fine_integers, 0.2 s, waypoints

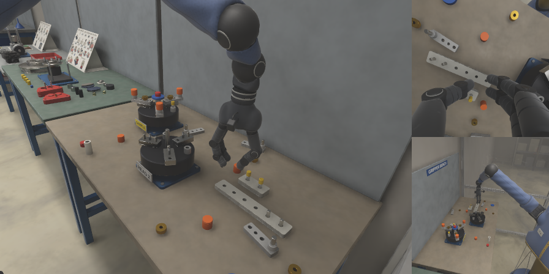R 454 -857 145, -1 3 -100, 12 99 3, 24, tips 0 -24 176, 15 22 178, -15 22 178. Base. Camera -135 -968 540, 83 27 -48, 34 -94 5
45409,-85708,14536,-1846,-31254,-506,2412,0,-2422,17650,1517,2237,17818,-1517,2243,17776,0,0,0

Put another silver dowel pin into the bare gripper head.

44233,-90459,12052,1289,-31360,-254,2386,0,-2398,17644,1517,2322,17817,-1517,2172,17762,-2,-12,0
